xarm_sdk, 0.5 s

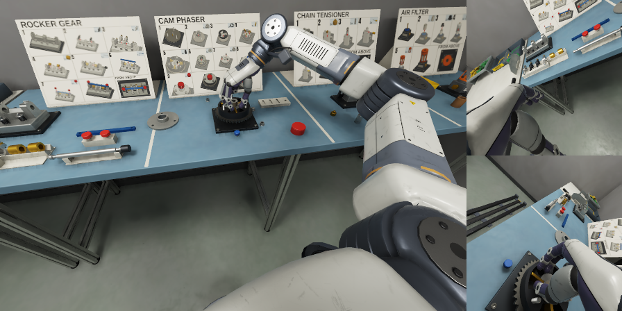R 568 -316 78, 3 6 -100, 23 97 6, 20, tips 15 29 124, 24 63 125, 6 66 125, -10 41 64, -22 39 58. L 399 400 165, 0 0 -100, -100 0 0, 96, tips 15 12 123, 21 -106 124, 4 -106 125, -13 -107 122, -28 -104 102. Base. Head -31 46. Camera 119 -41 381, 60 -35 -72, -51 -86 0
right.set_servo_cartesian([567.6, -315.8, 77.5, 176.4, 0.9, 166.3])
right.set_gripper_position(179)
right.move_thumb(15.3, 29.5, 124.3)
right.move_index(23.6, 63.5, 125.3)
right.move_middle(6.1, 65.9, 125.0)
right.move_ring(-9.7, 41.1, 64.3)
right.move_little(-21.6, 39.3, 58.3)
left.set_servo_cartesian([399.1, 400.0, 164.5, 180.0, 0.0, -89.9])
left.set_gripper_position(850)
left.move_thumb(15.1, 12.0, 123.1)
left.move_index(21.1, -105.7, 124.2)
left.move_middle(4.0, -106.2, 125.3)
left.move_ring(-12.5, -106.9, 121.5)
left.move_little(-28.1, -104.4, 102.2)
base.move(0.0, 0.0, 0.0)
head.move(-30.5, 45.9)

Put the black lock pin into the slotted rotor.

right.set_servo_cartesian([569.0, -315.7, 112.6, 176.4, 0.8, 166.2])
right.set_gripper_position(172)
right.move_thumb(15.2, 30.2, 124.7)
right.move_index(23.6, 64.5, 125.3)
right.move_middle(6.1, 63.9, 125.0)
right.move_ring(-9.8, 40.4, 65.6)
right.move_little(-20.6, 39.3, 59.3)
left.set_servo_cartesian([399.6, 399.8, 164.4, 180.0, 0.0, -89.9])
